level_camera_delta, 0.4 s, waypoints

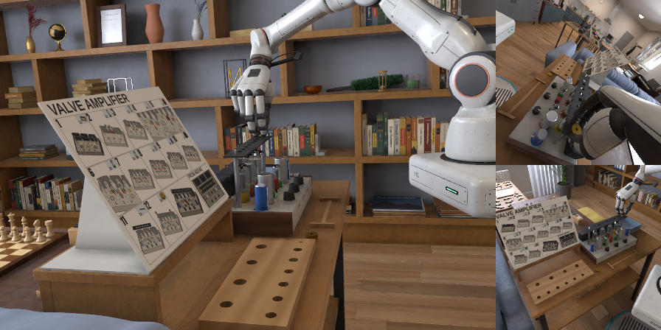R 29 186 1445, 0 100 0, -36 0 -93, 16, tips 22 47 176, 34 84 178, 8 84 177, -14 60 80, -31 59 73. Base. Camera 1178, -1 20 98, 100 6 0

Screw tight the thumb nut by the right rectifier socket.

R501499500500546500485t503527490i497485495m500487494r500502499l500500499 B500500500
